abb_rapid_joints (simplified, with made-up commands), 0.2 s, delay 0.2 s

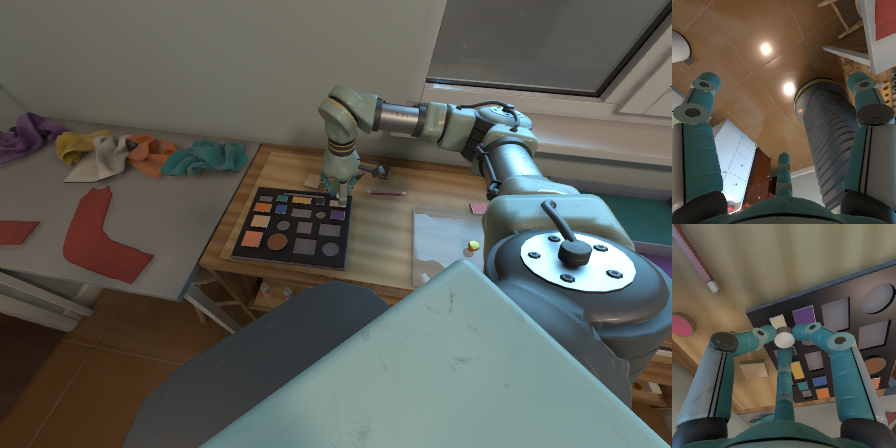R joints 65 55 -69 105 -142 114 99, 468 -312 80, 0 0 -100, -2 100 0, 22, tips 0 -19 146, 17 10 146, -16 10 147. L joints 131 70 -111 86 -131 139 -83, 426 511 342, -1 0 -100, 70 -71 0, 142, tips 0 82 147, 71 -41 147, -71 -41 147. Torso joints 355. Base. Head -34 54. Camera 86 -40 599, 48 -33 -81, -56 -83 0
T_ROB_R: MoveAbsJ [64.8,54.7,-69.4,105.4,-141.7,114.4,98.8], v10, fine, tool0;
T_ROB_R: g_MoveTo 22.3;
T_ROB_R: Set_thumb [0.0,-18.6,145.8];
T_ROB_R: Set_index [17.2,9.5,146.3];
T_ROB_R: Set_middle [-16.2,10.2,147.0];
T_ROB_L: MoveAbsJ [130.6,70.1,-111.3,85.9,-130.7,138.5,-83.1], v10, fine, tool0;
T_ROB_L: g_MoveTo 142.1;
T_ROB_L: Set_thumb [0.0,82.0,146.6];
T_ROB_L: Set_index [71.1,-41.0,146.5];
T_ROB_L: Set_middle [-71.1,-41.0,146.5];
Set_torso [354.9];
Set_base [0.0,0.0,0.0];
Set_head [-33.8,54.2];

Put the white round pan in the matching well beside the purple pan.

T_ROB_R: MoveAbsJ [62.6,46.6,-70.9,103.8,-145.1,112.7,102.8], v200, fine, tool0;
T_ROB_R: g_MoveTo 7.9;
T_ROB_R: Set_thumb [0.0,-15.0,144.2];
T_ROB_R: Set_index [13.4,6.6,144.4];
T_ROB_R: Set_middle [-12.9,8.0,145.7];
T_ROB_L: MoveAbsJ [130.7,70.2,-111.3,86.0,-130.7,138.6,-83.1], v10, fine, tool0;
Set_base [-0.1,-0.1,0.0];
